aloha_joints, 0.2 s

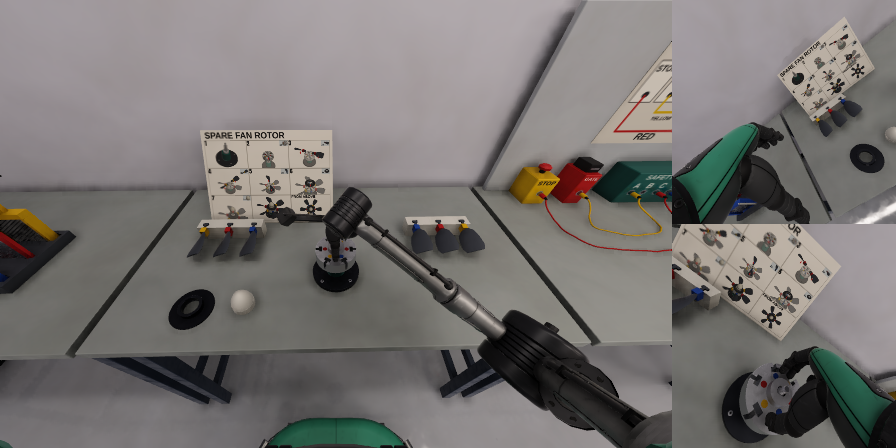R joints 42 15 -50 108 10 -96 53, 487 1 116, 0 2 -100, 100 0 0, 59, tips 15 10 124, 24 84 126, 6 84 126, -10 40 66, -22 39 59. L joints 14 61 48 113 72 -115 1, 338 498 371, 0 0 -100, -100 0 0, 96, tips 15 12 123, 21 -106 124, 4 -106 125, -13 -107 122, -28 -104 102. Torso joints 296. Base. Head 0 39. Camera 118 0 536, 73 0 -69, 0 -100 0
[0.243, 1.071, 0.845, 1.967, 1.253, -2.009, 0.010, 1.00, 0.015, 0.012, 0.123, 0.021, -0.106, 0.124, 0.004, -0.106, 0.125, -0.013, -0.107, 0.122, -0.028, -0.104, 0.102, 0.729, 0.257, -0.873, 1.879, 0.179, -1.671, 0.916, 0.62, 0.015, 0.010, 0.124, 0.024, 0.084, 0.126, 0.006, 0.084, 0.126, -0.010, 0.040, 0.066, -0.022, 0.039, 0.059, 0.296, 0.000, 0.000, 0.000, 0.001, 0.681]

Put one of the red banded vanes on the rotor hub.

[0.243, 1.071, 0.845, 1.966, 1.253, -2.009, 0.010, 1.00, 0.015, 0.012, 0.123, 0.021, -0.106, 0.124, 0.004, -0.106, 0.125, -0.013, -0.107, 0.122, -0.028, -0.104, 0.102, 0.740, 0.252, -0.866, 1.884, 0.186, -1.688, 0.911, 0.85, 0.015, -0.004, 0.124, 0.024, 0.097, 0.126, 0.006, 0.098, 0.126, -0.010, 0.040, 0.066, -0.022, 0.039, 0.059, 0.296, 0.000, 0.000, 0.000, 0.001, 0.681]
